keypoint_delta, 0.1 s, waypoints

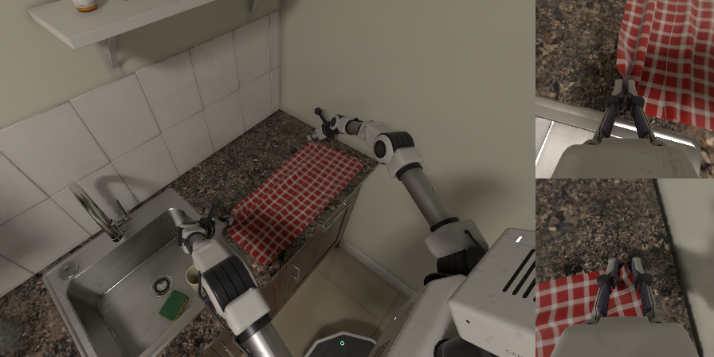R 188 881 1005, -39 74 54, 80 -1 60, 23. L -177 877 540, 38 67 64, 86 0 -51, 4. Camera 1835, -3 76 64, 100 3 0

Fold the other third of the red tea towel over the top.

R499518500501498505502498504 L500500500504500498496499503
